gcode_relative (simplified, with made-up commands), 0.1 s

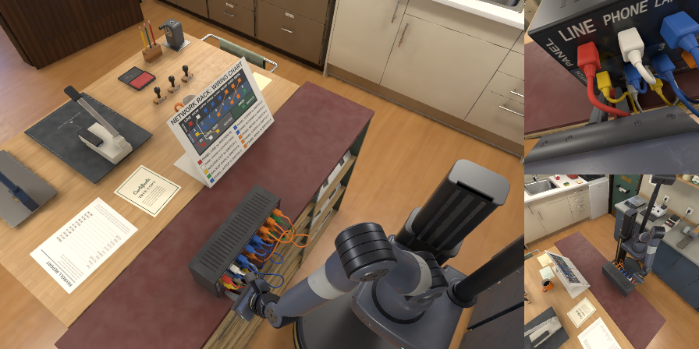R 346 -422 909, 2 -78 -63, -100 -2 0, 15. Base. Camera 574 -154 2005, -47 -33 -82, -58 82 0

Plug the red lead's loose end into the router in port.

G91 G1 X0.3 Y-0.9 Z0.1 A0.0 B0.0 C0.0 S0.0
